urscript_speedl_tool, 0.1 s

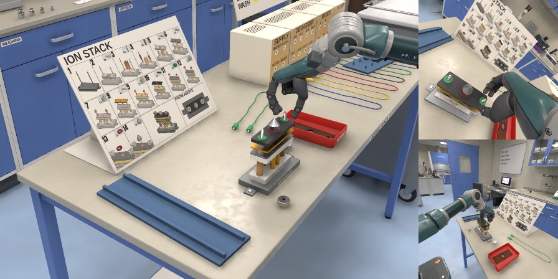R 177 486 975, -1 100 0, -82 -1 58, 27, tips 15 26 125, 24 68 125, 6 68 125, -10 42 58, -22 41 52. Base. Camera 636, 0 50 87, 100 0 0

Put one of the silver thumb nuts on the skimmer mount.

speedl(in_tool([-0.045, 0.013, -0.084, 0.00, 0.00, 0.00]), a=5)
rq_move(158)
set_thumb([0.000, 0.000, 0.000])
set_index([0.000, 0.000, 0.000])
set_middle([0.000, 0.000, 0.000])
set_ring([0.000, -0.003, 0.018])
set_little([0.000, 0.000, 0.000])
set_base([0.000, 0.000, 0.00])
